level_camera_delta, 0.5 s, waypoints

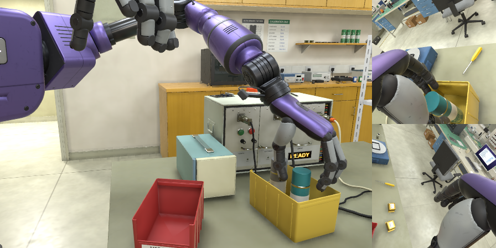R -115 -28 502, 0 100 0, 85 0 -53, 168, tips 26 -18 216, 37 182 218, 7 183 219, -22 184 213, -49 181 180. L 336 347 767, 0 100 0, -85 0 53, 79, tips 27 -29 218, 37 -134 220, 7 -135 219, -22 -135 213, -48 -139 191. Camera 503, 0 24 97, 100 0 0

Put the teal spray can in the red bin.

R500500500500500500500 L500501500500500500462t499481500i500518500m500522500r500522500l500517500
